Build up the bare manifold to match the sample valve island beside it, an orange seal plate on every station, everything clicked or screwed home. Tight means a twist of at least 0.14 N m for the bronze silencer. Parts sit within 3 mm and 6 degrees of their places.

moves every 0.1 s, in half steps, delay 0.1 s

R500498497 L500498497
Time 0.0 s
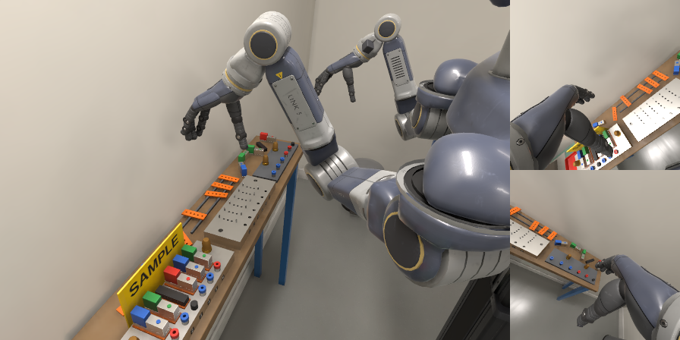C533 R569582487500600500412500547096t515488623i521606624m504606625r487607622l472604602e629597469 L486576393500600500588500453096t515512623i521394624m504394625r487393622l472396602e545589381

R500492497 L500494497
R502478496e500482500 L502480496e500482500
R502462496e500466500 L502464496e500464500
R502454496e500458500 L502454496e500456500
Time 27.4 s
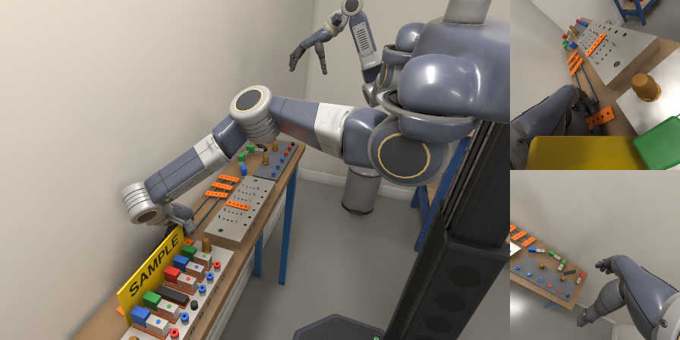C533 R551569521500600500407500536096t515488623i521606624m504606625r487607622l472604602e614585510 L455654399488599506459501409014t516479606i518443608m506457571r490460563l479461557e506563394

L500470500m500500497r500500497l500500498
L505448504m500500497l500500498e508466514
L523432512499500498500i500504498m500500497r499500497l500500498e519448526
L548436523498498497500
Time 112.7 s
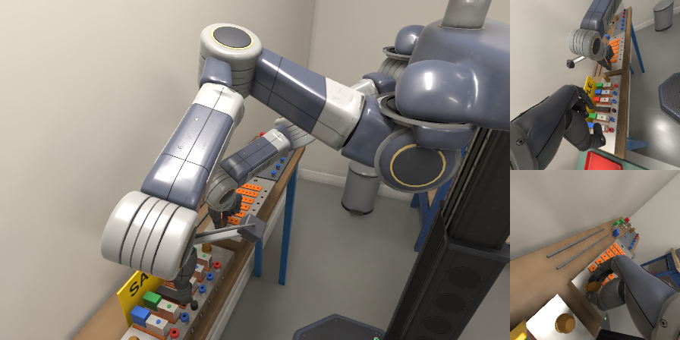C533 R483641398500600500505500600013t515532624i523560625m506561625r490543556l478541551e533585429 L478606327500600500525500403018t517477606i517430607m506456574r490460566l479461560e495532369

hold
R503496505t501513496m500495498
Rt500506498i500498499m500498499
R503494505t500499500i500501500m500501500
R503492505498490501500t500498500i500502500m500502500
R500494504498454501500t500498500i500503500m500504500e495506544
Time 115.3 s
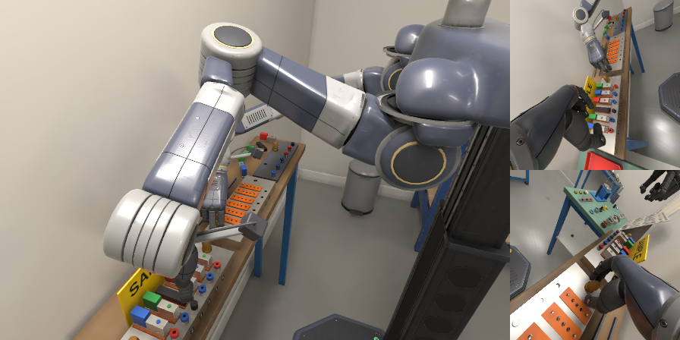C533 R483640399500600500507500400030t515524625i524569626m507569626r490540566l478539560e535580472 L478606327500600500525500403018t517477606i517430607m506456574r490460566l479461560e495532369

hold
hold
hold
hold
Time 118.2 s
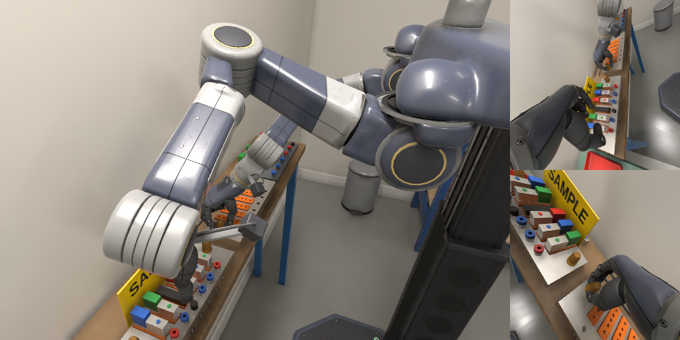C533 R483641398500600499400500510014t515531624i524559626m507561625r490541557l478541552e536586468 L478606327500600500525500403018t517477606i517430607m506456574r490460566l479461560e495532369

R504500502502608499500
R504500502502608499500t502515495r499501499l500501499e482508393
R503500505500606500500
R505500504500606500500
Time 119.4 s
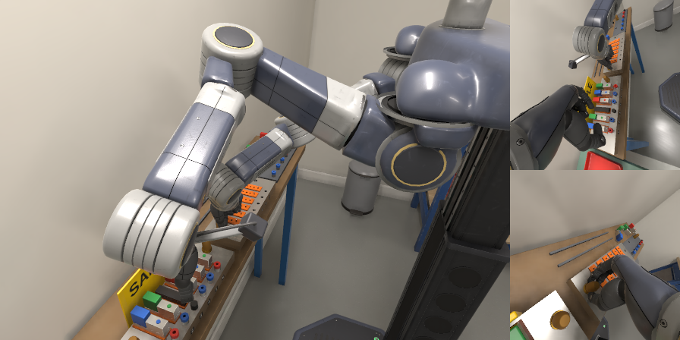C533 R484641398500600501495499600011t511532624i525560626m506557624r490543556l478542551e532586432 L478606327500600500525500403018t517477606i517430607m506456574r490460566l479461560e495532369

hold
R499498503t510513496
R498498501t505506499i499496499m500499500
R498496501t500499500i500501500m500501500
R498494501498494501500t500498500i500502500m500502500
R499496503498462501500t500497500i500503500m500503500
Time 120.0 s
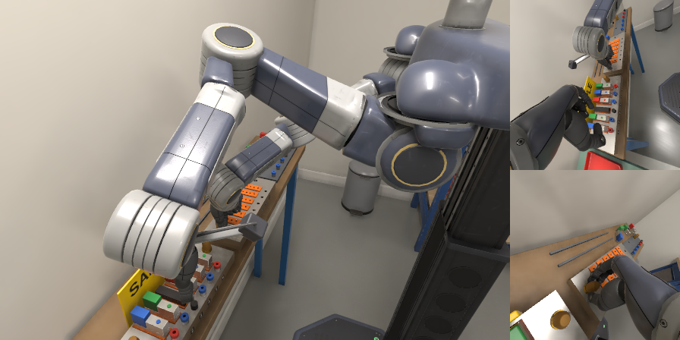C533 R483641398501600501494499600014t511531624i525561626m506558625r490543556l478542551e532586432 L478606327500600500525500403018t517477606i517430607m506456574r490460566l479461560e495532369

R503498501500428500500t501497500i500504500m500504500
R505498501501412502500t502492500i500509500m500509500r500499502l500499501e502510580
R505498501501410502500t503494500i499507499r500498506l501498505
R505500501500410500500t503497500r500499504l500498504e507496588
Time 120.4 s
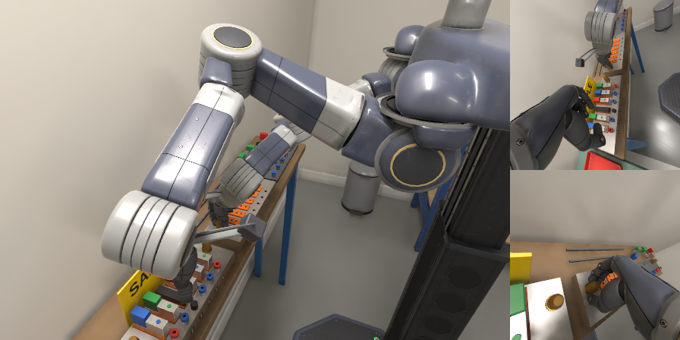C533 R483641398499600501444499583027t512525624i525568626m506566625r490543557l478541551e533588448 L478606327500600500525500403018t517477606i517430607m506456574r490460566l479461560e495532369

R503500501499410498500r500497504l501498506
R501498502500410500500r500498504e517488590
R503498501498416501500m500501500l501500504
R504498502498448501500
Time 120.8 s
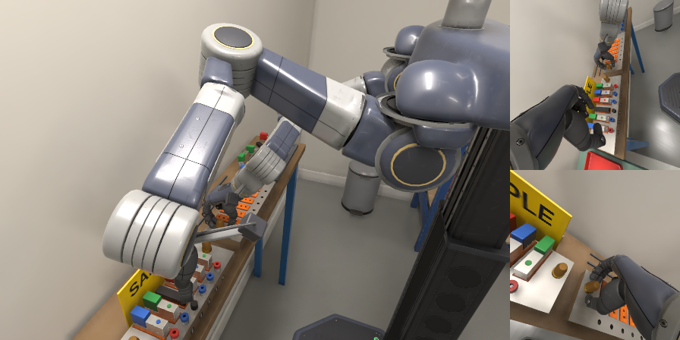C533 R483641398499600501404499528031t515523624i524570625m506569625r490539563l478539558e536586467 L478606327500600500525500403018t517477606i517430607m506456574r490460566l479461560e495532369

Rr500500502l500500501
hold
Rr500501501
Rr500501501
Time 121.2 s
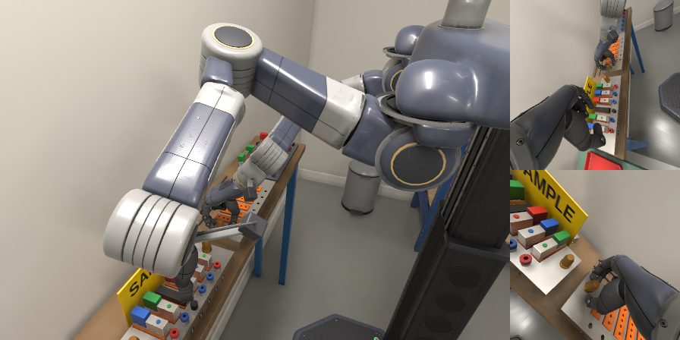C533 R483641398499600500401499513031t515523624i524570625m506570625r490540565l478539559e537586470 L478606327500600500525500403018t517477606i517430607m506456574r490460566l479461560e495532369

hold
R501502502t500504500i500496500m500496500
R499508498499500498500
R499508498t500504500i500496500
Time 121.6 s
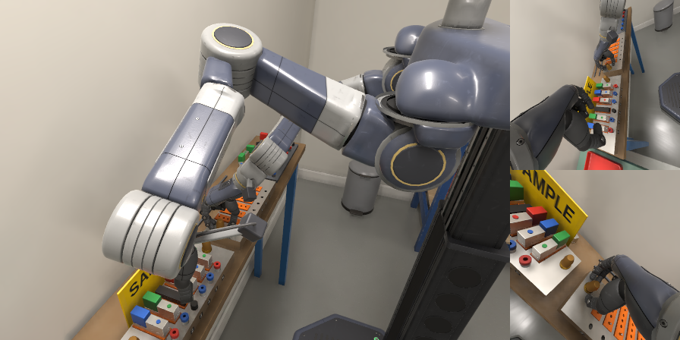C533 R483641398499600500401499514027t515525624i524568625m506568625r490540566l478539559e537586469 L478606327500600500525500403018t517477606i517430607m506456574r490460566l479461560e495532369

Rt500504500i500496500m500496500
Ri500496500
Rt500499500i500496500m500496500
Ri500496500m500496500
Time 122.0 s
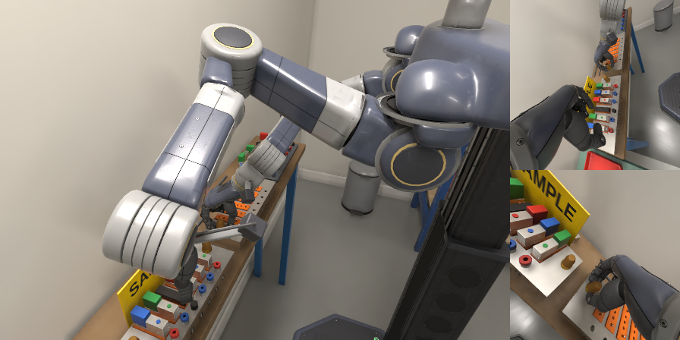C533 R483642398500600500401500513020t515528624i524563625m506563625r490540566l478539559e537587469 L478606327500600500525500403018t517477606i517430607m506456574r490460566l479461560e495532369

Ri499500500
Rt501505499i499498499m500499499
Rt502516496i499493498m500495498r500500498l501500498
Rt503525492i498488496m500490495r500500497
Rt503526490i498487495m500488494l501501497
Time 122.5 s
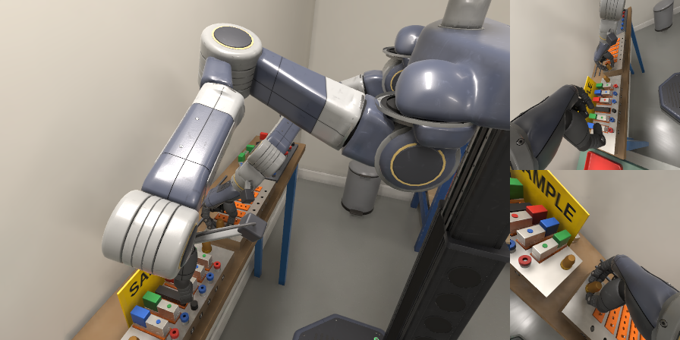C533 R483642398500600500401500513016t515530624i524562625m506561625r490540565l479539558e537587469 L478606327500600500525500403018t517477606i517430607m506456574r490460566l479461560e495532369

R501500502t502522492m499489495r500500497
R501500502500508500500t501519493i498488496r500500497l501500498
R501500502500524500500t502521492r500500497l500500498e491498480
R501500502500536500500t503524491i498488496m500488495r500500497l500500498
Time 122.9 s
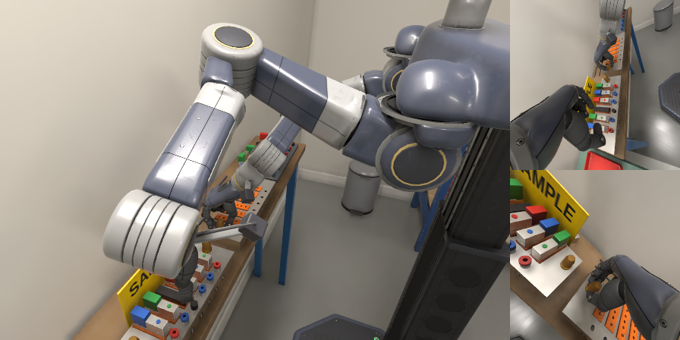C533 R483642398500600499402500518014t514531623i523560625m505560624r490540561l479540556e536587467 L478606327500600500525500403018t517477606i517430607m506456574r490460566l479461560e495532369

R502500503500540500500t504528489i498487495m500487494l500500498
R502502503500540500500t506529488i498487495m500486493r500501497l500501498
R504502502502538499500l500501498
R504502502502538499500t509529488l500501498
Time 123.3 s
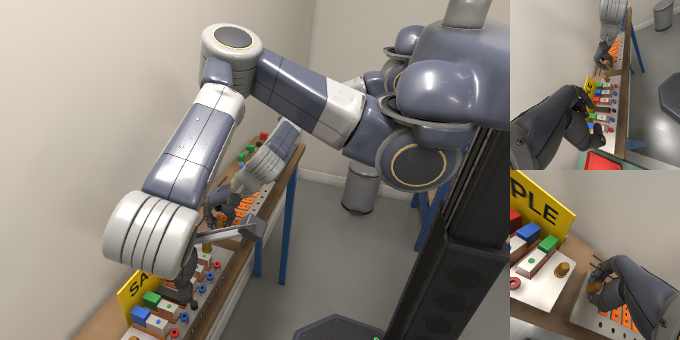C533 R482642398500600499411500546012t510532623i524558624m506561624r490541558l479540553e534588459 L478606327500600500525500403018t517477606i517430607m506456574r490460566l479461560e495532369

R504502502500540500500t511529488m499485493r500501499e492500461
R505500504499540498500
R505500504499538498500
R504502502500538500500t513529488r499501499l500501499
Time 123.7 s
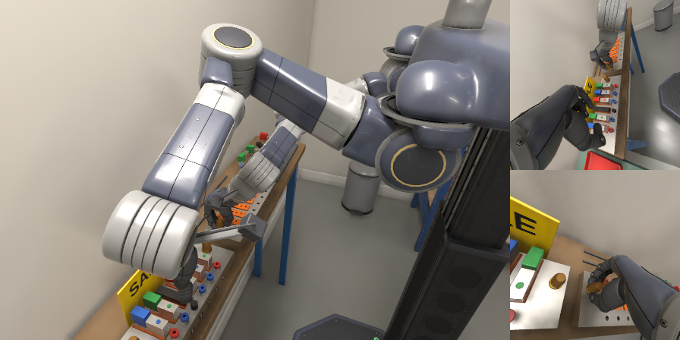C533 R482642398500600499428500569011t509532623i524557624m506561625r490542557l478541551e533589451 L478606327500600500525500403018t517477606i517430607m506456574r490460566l479461560e495532369

R504502502500540500500
R504502502499538498500t515529488m500484492r499501499
R505502504499534498500
R504500502499526498500t517529488
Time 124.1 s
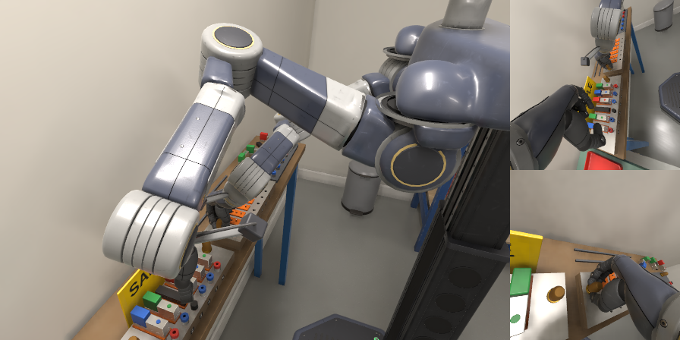C533 R482642398500600500450500586011t508533623i524556624m506561625r490543556l478542551e533589443 L478606327500600500525500403018t517477606i517430607m506456574r490460566l479461560e495532369

hold
R505502501500504500500t518529487
hold
Rt520530487
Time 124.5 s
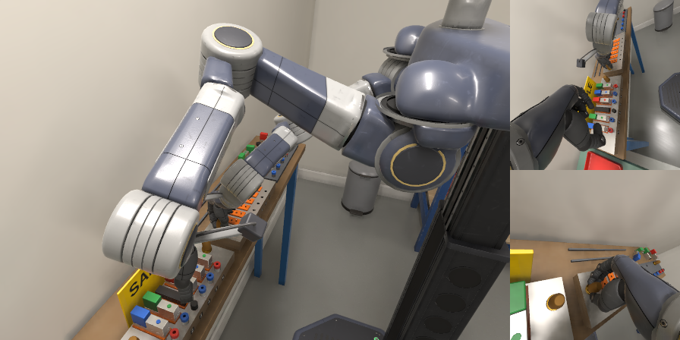C533 R482642398499600500457500590011t508533623i524557624m508561625r489543556l478542551e533589442 L478606327500600500525500403018t517477606i517430607m506456574r490460566l479461560e495532369

R503498501500500500500
hold
Rt520530486i496488495m498483491
hold
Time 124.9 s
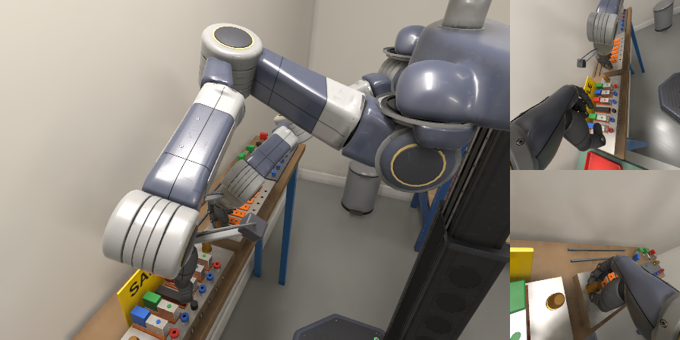C533 R483642398499600501456499590011t509533623i524557624m508561625r489543556l478542551e533589442 L478606327500600500525500403018t517477606i517430607m506456574r490460566l479461560e495532369

Rt513519494i498493497m498489495
Rt502503499i500498499m499498499
Rt500499500i501500500m500501500
Rt500498500i501502500m500503500
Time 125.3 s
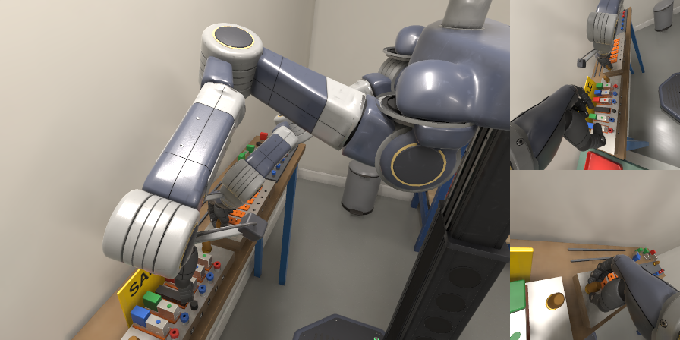C533 R483642398499600500457499590013t508531623i524559624m507561624r489543556l478542551e533589442 L478606327500600500525500403018t517477606i517430607m506456574r490460566l479461560e495532369

Rt501497500i500503500m500504500
Rt502494500i500507500m500507500r500499501l500499501
Rt504491501i500511501m500509501r501497503
Rt505494501i499509501m499506501r500498506l501498505
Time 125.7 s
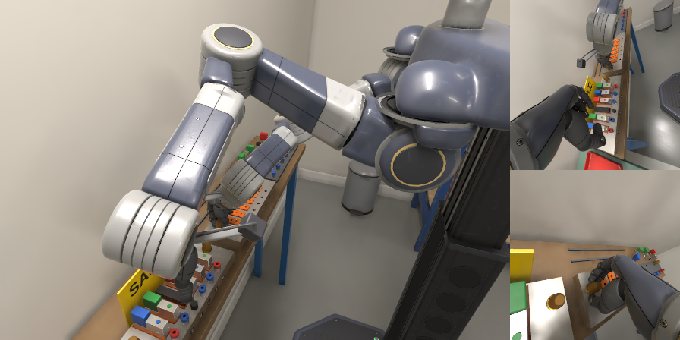C533 R482642398499600500457500590027t510525623i525566624m508568625r490541557l478541551e533589441 L478606327500600500525500403018t517477606i517430607m506456574r490460566l479461560e495532369

Rl501499504
Rr500500503l501499506
Rt501500500r500500502
Rt501500500r500500502l500499504
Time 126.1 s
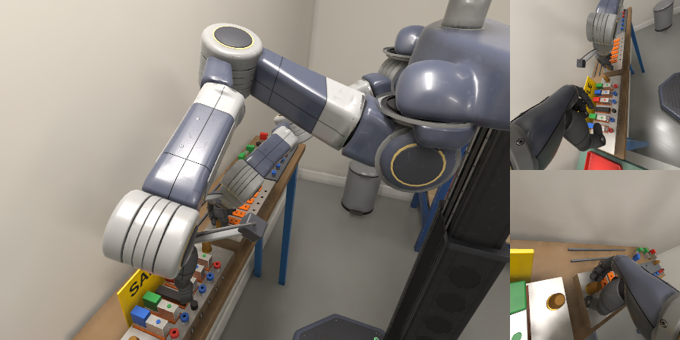C533 R483642398499600500457500590034t514522624i524571625m507571625r490540562l479540557e533589441 L478606327500600500525500403018t517477606i517430607m506456574r490460566l479461560e495532369

Rr500500502l500500502
Rr500500502
Rr500500502
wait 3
R503498501499502498500
hold
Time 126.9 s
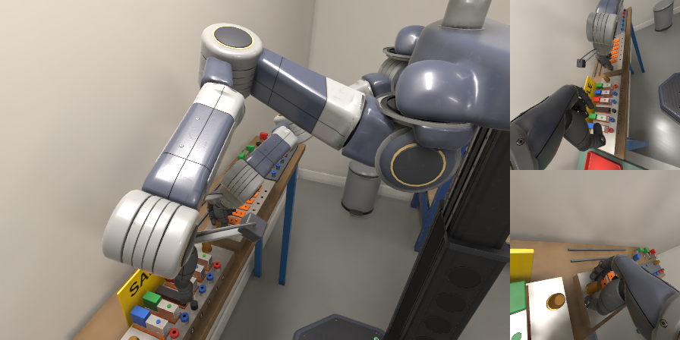C533 R483642398500600500457500590034t515522624i524571625m507571625r490540566l478539560e533589441 L478606327500600500525500403018t517477606i517430607m506456574r490460566l479461560e495532369

hold
R504478502t500501500i500499500m500499500
R505454504500498500500t501504500m500498499
R508432514500492500500t501500500i500501500m500499500
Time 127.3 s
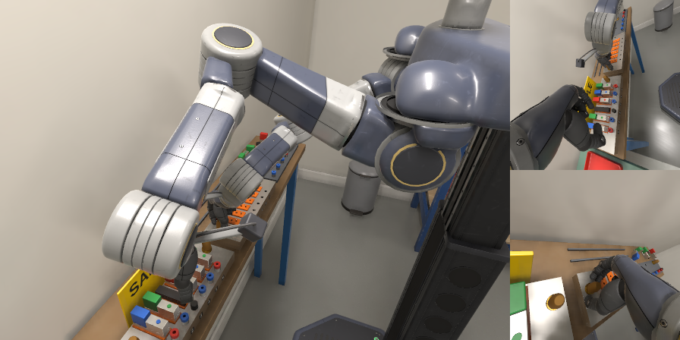C533 R483638398500600500457500590033t515522624i524570625m507571625r490540566l478539560e532587442 L478606327500600500525500403018t517477606i517430607m506456574r490460566l479461560e495532369

R512422530500484500500t500500501i500500501
R521442557500470500500t500499500e503486586
R530468584500454500500i500499500e520496624
R536488599500446500500e542502642
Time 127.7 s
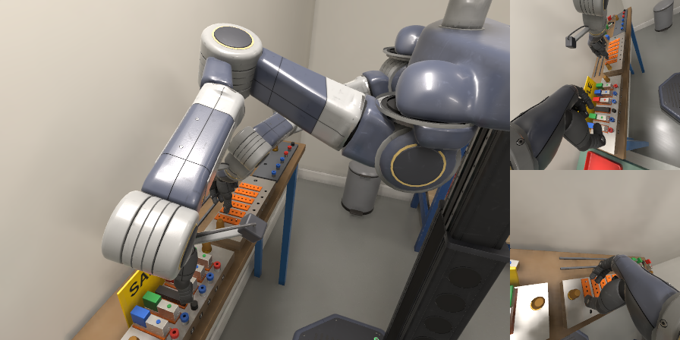C533 R486625407500600500442500581032t515523624i524571626m507570625r490540566l478539560e533585460 L478606327500600501525500403018t517477606i517430607m506456574r490460566l479461560e495532369

R538498603500446500500
R540498599500446500500
R541498596500444500500e600494632
R539498597500444500500e619486623
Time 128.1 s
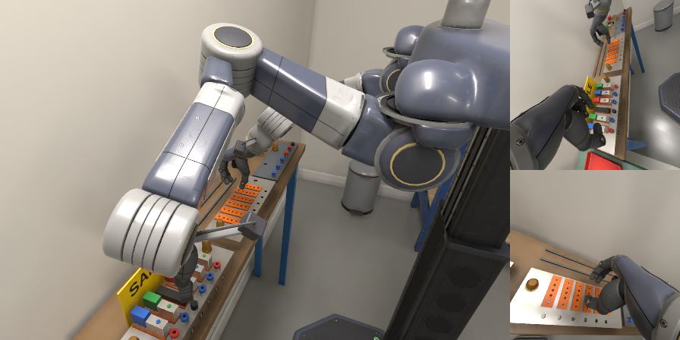C533 R494624429500600500414500550032t515523624i524570625m507570625r490540566l478539560e551585491 L478606327500600500525500403018t517477606i517430607m506456574r490460566l479461560e495532369

R538500598500446500500e635482607
R539500600500446500500e647478589
R539500600500444500500e650468569
R536498599499444498500
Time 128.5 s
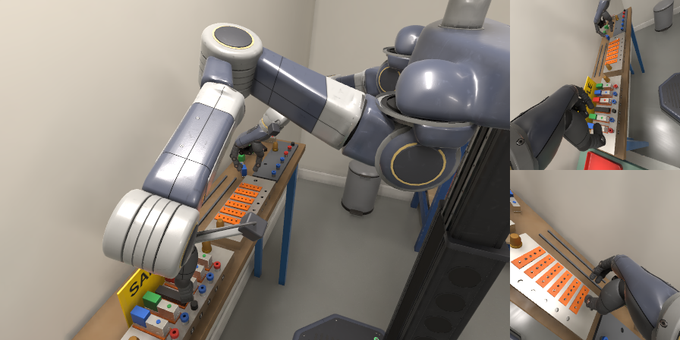C533 R502625451500600500400500510032t515523624i524570625m507570625r490540566l478539560e582580511 L478606327500600500525500403018t517477606i517430607m506456574r490460566l479461560e495532369

R535496598500446500500e620444533
R533500594500448500500e597438521
R531502591500450500500
R530502589500452500500
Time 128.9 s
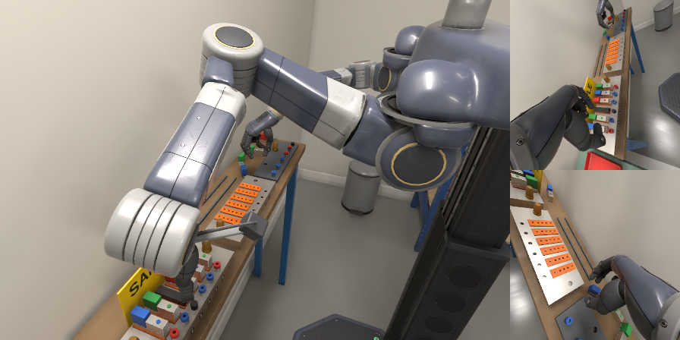C533 R509625472501600500405501470032t515523624i524570625m507570625r490540566l478539560e605569516 L478606327500600500525500403018t517477606i517430607m506456574r490460566l479461560e495532369

R531500586500450500500
R532500588500448500500
R532498592500444500500
R534496596500442500500e482506501
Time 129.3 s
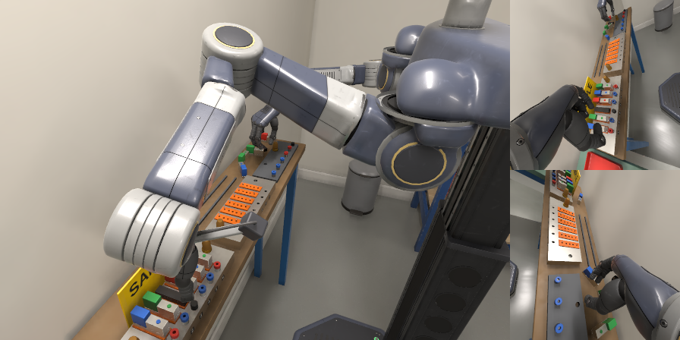C533 R516625492500600500423500437032t515523624i524570625m507570625r490540566l478539560e611573515 L478606327500600500525500403018t517477606i517430607m506456574r490460566l479461560e495532369

R534496596500442500500e465492506
R534500596500444500500e456488507
R534510596502444499500e441488506
R529528575502454499500e444496502
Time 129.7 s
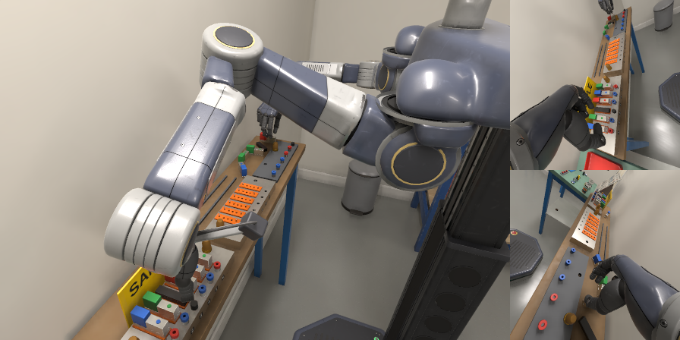C533 R523625514499600499456499410032t515523624i524570625m507570625r490540566l478539560e602571516 L478606327500600500525500403018t517477606i517430607m506456574r490460566l479461560e495532369

R517548541502474499500e461508497
R509554516502488499500
R506542503
R503524498
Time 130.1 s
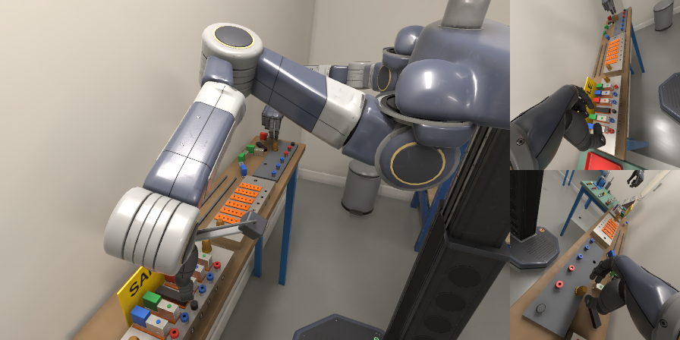C533 R527635523499600499473499404032t515523624i524570625m507570625r490540566l478539560e597574515 L478606327500600500525500403018t517477606i517430607m506456574r490460566l479461560e495532369

hold
hold
hold
hold
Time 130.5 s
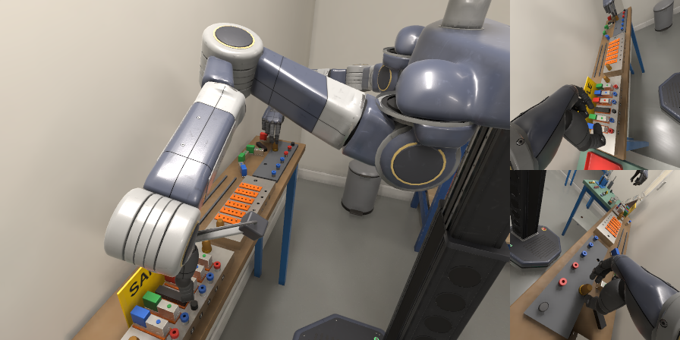C533 R527637523500600499473499404032t515523624i524570625m507570625r490540566l478539560e597575515 L478606327500600500525500403018t517477606i517430607m506456574r490460566l479461560e495532369

R501498497
R500498496
hold
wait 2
R503516498
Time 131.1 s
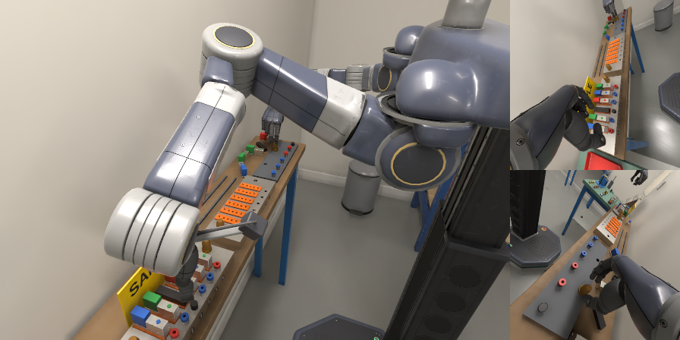C533 R526637522500600500473499404032t515523624i524570625m507570625r490540566l478539560e597575515 L478606327500600500525500403018t517477606i517430607m506456574r490460566l479461560e495532369

R503534498
R502536499
R503528498
R503514498
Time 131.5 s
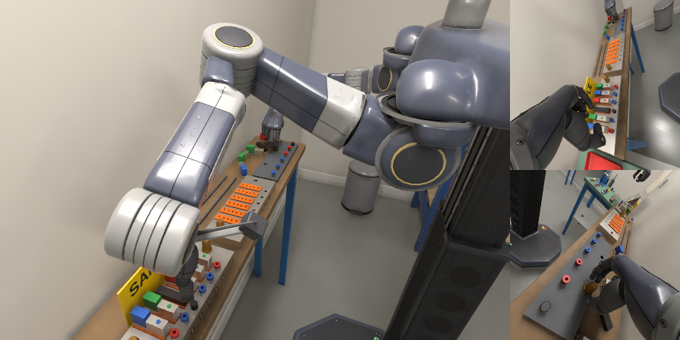C533 R527644523500600499473499404032t515523624i524570625m507570625r490540566l478539560e596579514 L478606327500600500525500403018t517477606i517430607m506456574r490460566l479461560e495532369

hold
hold
Rt500503500i500496500m500496500
R501498497t500504500i500495500m500495500
Rt500504500i500495500m500495500
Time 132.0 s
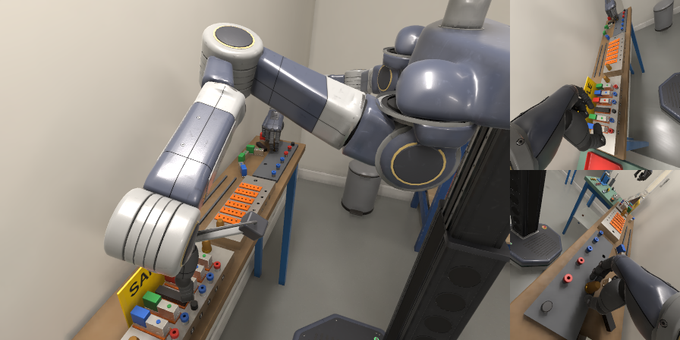C533 R527645522500600500473499404025t515526624i524566625m507566625r490540566l478539560e596579514 L478606327500600500525500403018t517477606i517430607m506456574r490460566l479461560e495532369

Rt500504500i500495500m500495500
Rt500503500i500495500m500495500
Rt500503500i500495500m500494500
Rt500504500i500494500m500499500
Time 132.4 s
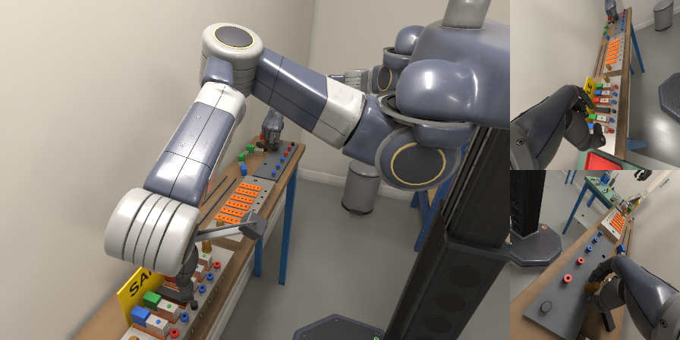C533 R527645522500600499473499404017t515529624i524562626m507562626r490540566l478539560e596579514 L478606327500600500525500403018t517477606i517430607m506456574r490460566l479461560e495532369

Ri500500499
Rt500502500i500498499m500497499
Rt500506498i499495498m499493497r500500498l501500498
Rt501508497i499493498m499492497r500500497
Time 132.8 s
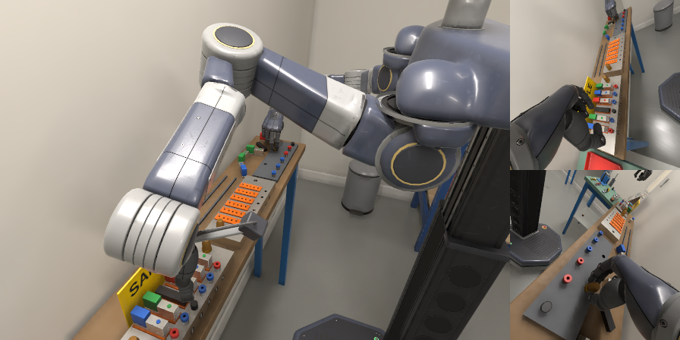C533 R527645522500600499473499404015t515531624i524560625m506561626r490540565l479540559e596579514 L478606327500600500525500403018t517477606i517430607m506456574r490460566l479461560e495532369

Rt501509497l501500497
Rt501510497r500500497
Rt501512497i499494498m500492497r500500497l501500498
Rl500500498
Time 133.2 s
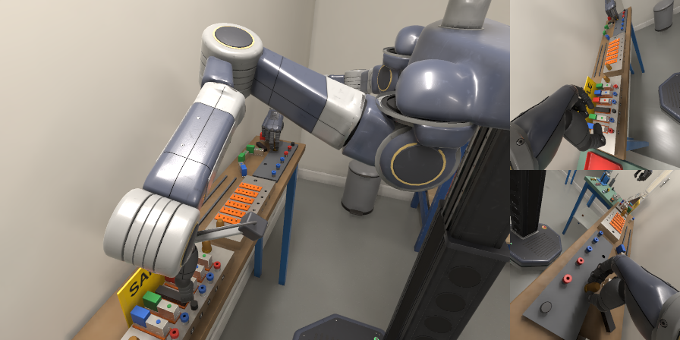C533 R527645522500600499473499404014t516531624i524560625m506561626r490540562l479540556e595579514 L478606327500600500525500403018t517477606i517430607m506456574r490460566l479461560e495532369

R502494499i498493498r500500497l500500498
R503476498m500491496l500500498
R502458492r500501497l500501498e507476508
R492456461500494500500
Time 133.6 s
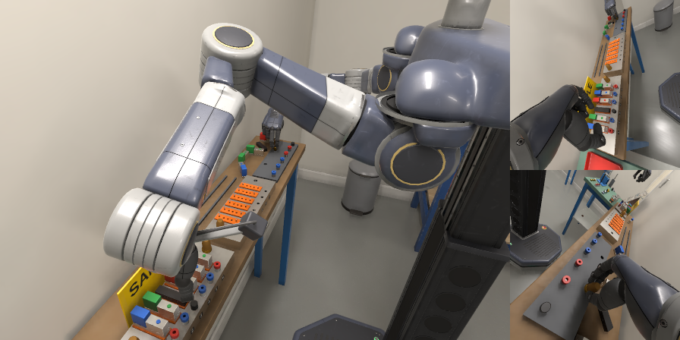C533 R527640522500600500473499404013t516531624i524559625m506560626r490540559l479540553e597576515 L478606327500600500525500403018t517477606i517430607m506456574r490460566l479461560e495532369

R479464427500486500500
R472478406500482500500t501512496i499494498r500501499l500501498e484498500
R469490401500480500500e474500499
R467494402500480500500e464500498
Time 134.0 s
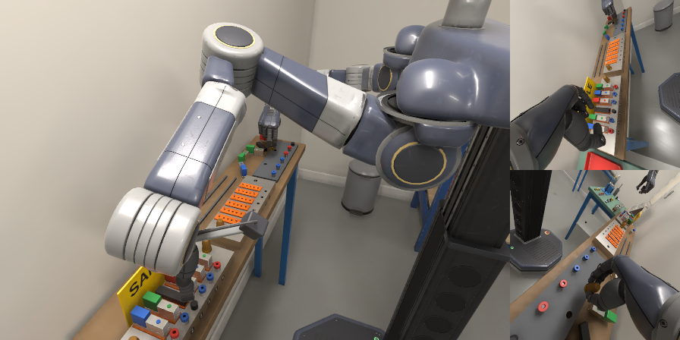C533 R521635504500600500485500401013t516531624i524559625m506560626r490541557l478541551e595575515 L478606327500600500525500403018t517477606i517430607m506456574r490460566l479461560e495532369

R469496401500480500500r499501499
R469496401500480500500
R469496398500480500500e447506489
R468496396498480501500e439500486
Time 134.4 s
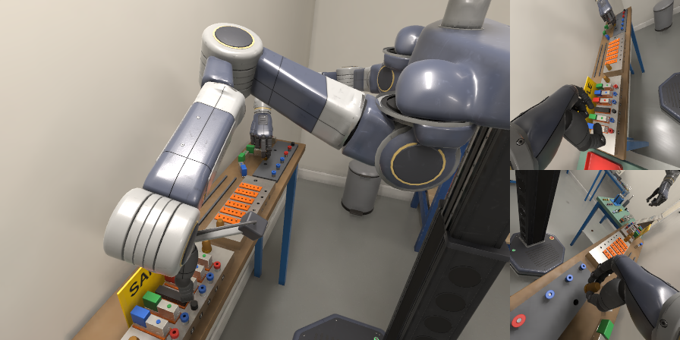C533 R513635482500600500501500400013t516531624i524559625m506560626r490542556l478541551e585576513 L478606327500600500525500403018t517477606i517430607m506456574r490460566l479461560e495532369

R469496401498482501500e437500483
R473498412500484500500e442504480
R481502426500486500500e451508479
R487508450498490501500e468508484
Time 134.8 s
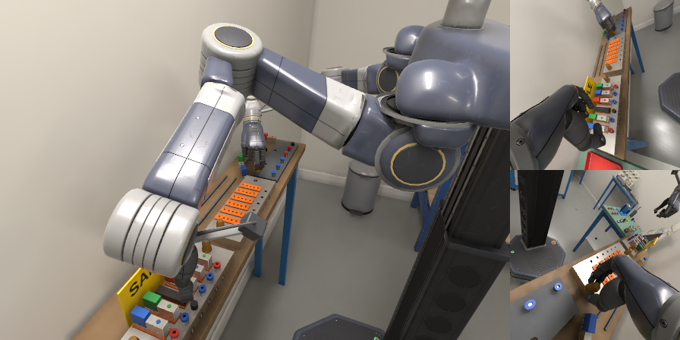C533 R507635462500600500514500401013t516531624i524559625m506560626r490542556l478542551e572577509 L478606327500600500525500403018t517477606i517430607m506456574r490460566l479461560e495532369

R495512475
R500510491501498502500
hold
hold
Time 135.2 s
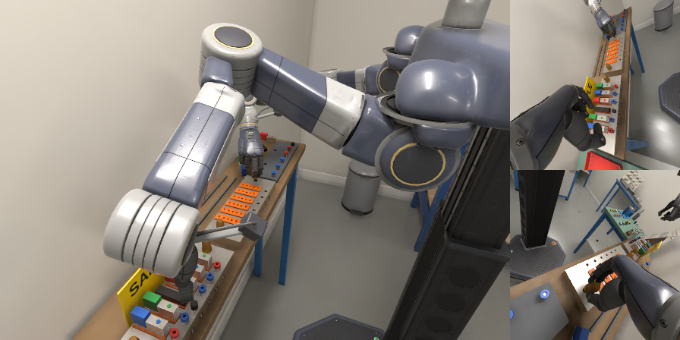C533 R506637459500600500516500401013t516531624i524559625m506560626r490542556l478542551e570578508 L478606327500600500525500403018t517477606i517430607m506456574r490460566l479461560e495532369

hold
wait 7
R504504500498500501500
R504508500
R503508498
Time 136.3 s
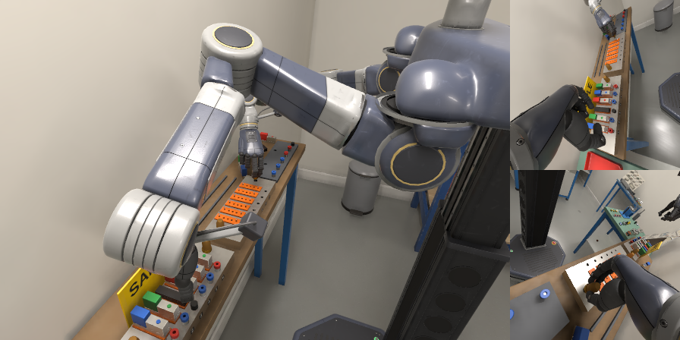C533 R506638459499600500516500401013t516531624i524559625m506560626r490542556l478542551e571579508 L478606327500600500525500403018t517477606i517430607m506456574r490460566l479461560e495532369

R503508498
R502508499
R503506501
hold
